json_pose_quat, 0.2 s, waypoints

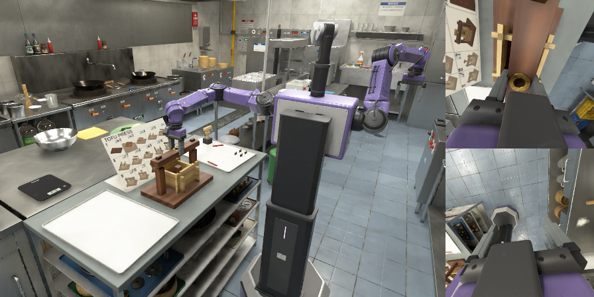R 528 -363 458, 0 0 -100, 0 -100 0, 94. L -266 568 215, 0 0 -100, -1 -100 0, 48. Base. Camera -1225 -269 805, 78 46 -42, 52 -86 2
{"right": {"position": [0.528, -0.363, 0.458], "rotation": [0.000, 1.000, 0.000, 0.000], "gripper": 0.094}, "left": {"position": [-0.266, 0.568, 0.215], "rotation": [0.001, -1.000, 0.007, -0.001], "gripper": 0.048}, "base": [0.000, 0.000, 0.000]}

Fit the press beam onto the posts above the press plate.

{"left": {"position": [-0.266, 0.568, 0.206], "gripper": 0.038}}
